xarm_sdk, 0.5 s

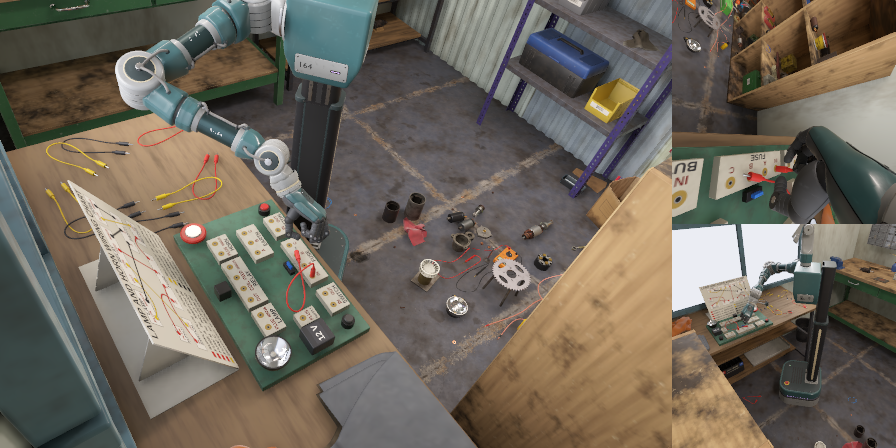R 462 84 876, 46 2 -89, -8 100 -2, 11, tips 18 28 107, 17 65 108, 6 43 74, -10 40 66, -21 39 59. Base. Camera 1211 182 1791, -67 -3 -74, -19 97 14
arm.set_servo_cartesian([462.3, 84.1, 875.8, -178.5, 27.4, -174.5])
arm.set_gripper_position(94)
arm.move_thumb(18.0, 28.4, 106.7)
arm.move_index(17.5, 64.8, 108.0)
arm.move_middle(6.3, 43.3, 74.1)
arm.move_ring(-9.8, 39.9, 65.8)
arm.move_little(-20.9, 38.7, 59.4)
base.move(0.0, 0.0, 0.0)

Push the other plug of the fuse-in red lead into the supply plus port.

arm.set_servo_cartesian([465.0, 72.1, 841.5, -179.9, 12.6, -164.2])
arm.set_gripper_position(97)
arm.move_thumb(18.2, 27.7, 107.2)
arm.move_index(17.4, 64.5, 107.9)
arm.move_middle(6.3, 43.4, 74.3)
arm.move_ring(-9.9, 39.9, 65.7)
arm.move_little(-20.7, 38.6, 59.4)
